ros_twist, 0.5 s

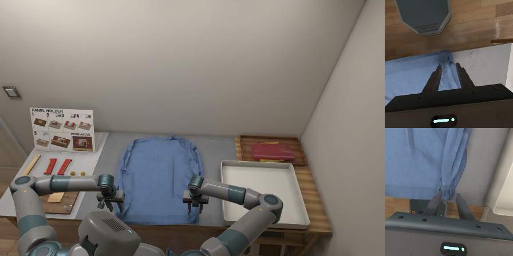R 487 -234 68, 0 0 -100, 0 -100 0, 46. L 468 194 66, 0 0 -100, 0 100 0, 46. Base. Camera -168 -234 1349, 71 3 -70, 5 -100 2

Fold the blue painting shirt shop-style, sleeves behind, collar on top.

right_twist: {linear: {x: -0.003, y: 0.006, z: -0.063}, angular: {x: 0.07, y: 0.00, z: 0.00}}
right_gripper: {position: 0.046}
left_twist: {linear: {x: -0.009, y: -0.010, z: -0.061}, angular: {x: -0.05, y: 0.00, z: 0.00}}
left_gripper: {position: 0.046}
cmd_vel: {linear: {x: 0.000, y: 0.000}, angular: {z: 0.000}}
